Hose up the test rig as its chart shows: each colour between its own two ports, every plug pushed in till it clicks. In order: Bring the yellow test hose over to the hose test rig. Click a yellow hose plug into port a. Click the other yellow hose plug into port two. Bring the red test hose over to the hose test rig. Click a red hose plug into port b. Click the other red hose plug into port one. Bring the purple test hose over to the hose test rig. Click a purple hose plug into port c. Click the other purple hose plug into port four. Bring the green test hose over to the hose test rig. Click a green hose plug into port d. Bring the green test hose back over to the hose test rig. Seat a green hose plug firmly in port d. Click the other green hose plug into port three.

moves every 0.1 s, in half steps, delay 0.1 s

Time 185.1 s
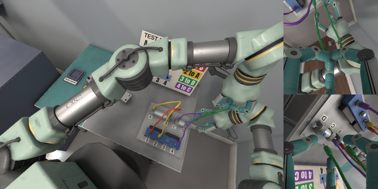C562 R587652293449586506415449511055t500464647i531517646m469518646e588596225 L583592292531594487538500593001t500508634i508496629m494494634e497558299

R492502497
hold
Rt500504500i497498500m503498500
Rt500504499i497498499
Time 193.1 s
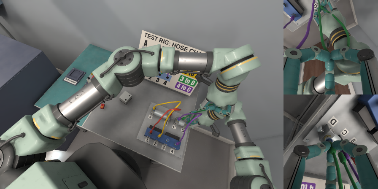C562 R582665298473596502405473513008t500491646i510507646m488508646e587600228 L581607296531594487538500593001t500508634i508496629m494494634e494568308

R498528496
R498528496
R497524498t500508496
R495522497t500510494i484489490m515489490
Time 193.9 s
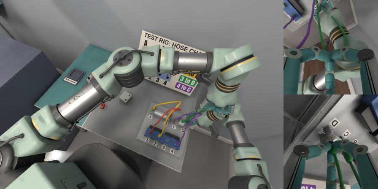C562 R582667298473596503405473513007t500492644i511507646m488508645e586601228 L581607296531594487538500593001t500508634i508496629m494494634e494568308

R495512497
R494504498
R494496498
R495490497t500507497i488492493m512492494
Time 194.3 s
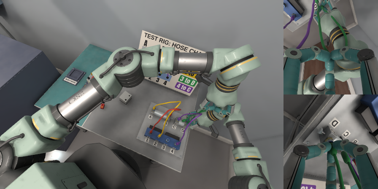C562 R582667298473596502405473513007t500492644i511507646m488508646e586601228 L581607296531594487538500593001t500508634i508496629m494494634e494568308

Rt500503499i495498498m504498498
R495492497t500500499i500501500m500501500
Rt500499499i501502500m499502500
Rt500498499i503502499m498502499
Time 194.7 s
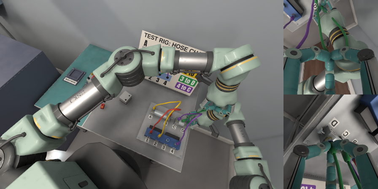C562 R582666298473596502405473513010t500491645i512507647m487508646e587601227 L582608296531594487538500593001t500508634i508496629m494494634e494568308

Rt500497499i503502499m497502499
Rt500486501i510505500m489506500
Rt500485502m491504501
Rm494502501
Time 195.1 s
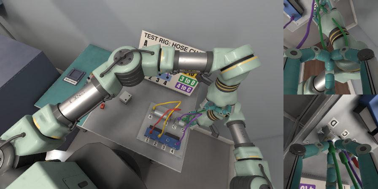C562 R582666298473596502405473513019t500485644i515510646m483511646e587600227 L581607296531594487538500593001t500508634i508496629m494494634e494568308

hold
R498496499
R506490499i501500500
R517482496
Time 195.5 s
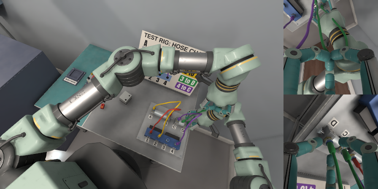C562 R582666298473596502405473513037t500474646i522513646m477513647e587600227 L581607296531594487538500593001t500508634i508496629m494494634e494568308

R538468493
R555456487
R567446480501502503500
R567442469501506506500
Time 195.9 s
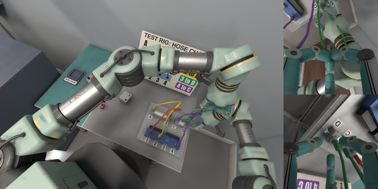C562 R588662297473596502405473513037t500473646i523513646m477513647e587597227 L581607296531594487538500593001t500508634i508496629m494494634e494568308

R547444447506516513500
R521448428509524520500t500495500i504503500m496502500
R485456419509526522500t500487500i512507500m489507500
R454462426508524524500t500487500i512507500m488507500
